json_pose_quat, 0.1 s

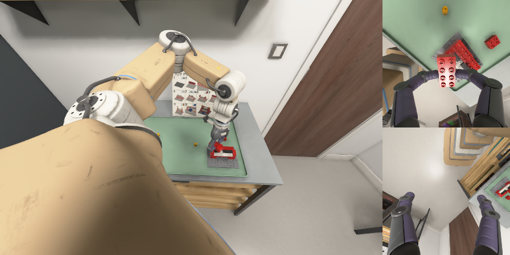R 282 -200 419, 0 0 -100, 0 100 0, 126, tips 0 -74 146, 0 74 147. L 346 304 124, 1 1 -100, 97 25 2, 28, tips 0 24 130, 0 -20 130. Base. Head 58 46. Camera 61 69 614, 37 59 -72, 84 -54 0
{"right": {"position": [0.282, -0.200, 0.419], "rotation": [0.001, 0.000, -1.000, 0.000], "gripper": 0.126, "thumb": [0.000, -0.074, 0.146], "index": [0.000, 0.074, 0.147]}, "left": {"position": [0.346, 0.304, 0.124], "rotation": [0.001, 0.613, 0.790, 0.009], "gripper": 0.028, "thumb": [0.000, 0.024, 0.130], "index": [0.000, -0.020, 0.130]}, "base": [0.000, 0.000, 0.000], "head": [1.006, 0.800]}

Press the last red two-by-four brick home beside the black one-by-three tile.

{"right": {"position": [0.282, -0.200, 0.420]}, "left": {"position": [0.395, 0.300, 0.126], "rotation": [0.000, 0.531, 0.848, 0.013], "gripper": 0.013, "thumb": [0.000, 0.021, 0.129], "index": [0.000, -0.016, 0.129]}}
